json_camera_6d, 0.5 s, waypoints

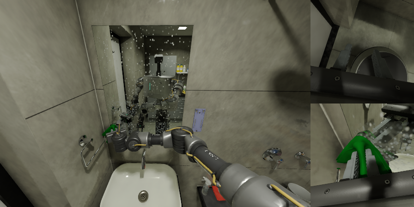R -282 184 710, -50 -8 86, 86 -19 48, 16. L -259 882 366, -4 59 81, 100 -3 7, 44. Base. Head -24 22. Camera 1673, 0 -93 -37
{"right": {"position": [-0.282, 0.184, 0.710], "rotation": [-0.130, -0.978, -0.162, 0.855, -0.193, 0.481], "gripper": 0.016}, "left": {"position": [-0.259, 0.882, 0.366], "rotation": [-0.061, -0.806, 0.589, 0.997, -0.027, 0.066], "gripper": 0.044}, "base": [0.000, 0.000, 0.000], "head": [-0.418, 0.383]}

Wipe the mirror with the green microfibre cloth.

{"right": {"position": [-0.276, 0.057, 0.668], "rotation": [-0.036, -0.951, -0.308, 0.859, -0.187, 0.476], "gripper": 0.009}, "left": {"position": [-0.257, 0.881, 0.366], "rotation": [-0.059, -0.805, 0.590, 0.997, -0.024, 0.067], "gripper": 0.044}, "base": [0.000, 0.000, 0.000], "head": [-0.418, 0.383]}
